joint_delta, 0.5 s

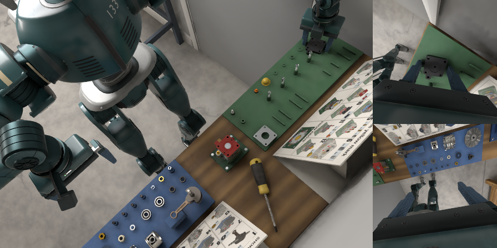R joints 95 57 -65 121 -71 113 -111, 348 -229 298, 0 0 -100, 0 -100 0, 110. L joints 49 82 -65 88 -95 73 113, 390 522 24, 0 0 -100, 96 29 0, 63. Torso joints 480. Base. Camera 692 -94 888, -42 14 -89, 66 72 -20

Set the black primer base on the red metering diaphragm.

L501501501501500501500476 B500500500
